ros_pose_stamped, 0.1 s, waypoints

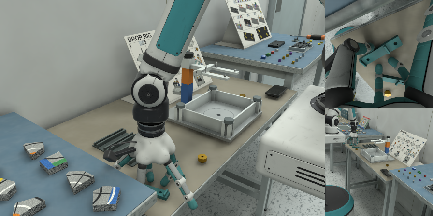R 389 230 15, 0 0 -100, 25 -97 0, 45, tips 0 -30 146, 113 -36 129, 18 25 146, -18 25 146, -112 -37 129. Base. Camera 36 642 471, 56 -71 -42, -79 -62 0
pose: {position: {x: 0.3894, y: 0.2300, z: 0.0145}, orientation: {x: 0.992, y: 0.125, z: 0.000, w: 0.001}}
gripper: {position: 0.0446}
thumb: {thumb_x: 0.0000, thumb_y: -0.0298, thumb_z: 0.1464}
index: {index_x: 0.1126, index_y: -0.0365, index_z: 0.1295}
middle: {middle_x: 0.0175, middle_y: 0.0251, middle_z: 0.1463}
ring: {ring_x: -0.0176, ring_y: 0.0249, ring_z: 0.1464}
little: {little_x: -0.1123, little_y: -0.0366, little_z: 0.1291}
base: {forward: 0.0000, left: 0.0000, turn_left: 0.000}

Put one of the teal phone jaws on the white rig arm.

pose: {position: {x: 0.3898, y: 0.2341, z: 0.0151}, orientation: {x: 0.992, y: 0.127, z: 0.001, w: 0.001}}
gripper: {position: 0.0461}
thumb: {thumb_x: 0.0000, thumb_y: -0.0319, thumb_z: 0.1473}
index: {index_x: 0.1129, index_y: -0.0365, index_z: 0.1292}
middle: {middle_x: 0.0175, middle_y: 0.0252, middle_z: 0.1462}
ring: {ring_x: -0.0186, ring_y: 0.0239, ring_z: 0.1464}
little: {little_x: -0.1126, little_y: -0.0368, little_z: 0.1288}
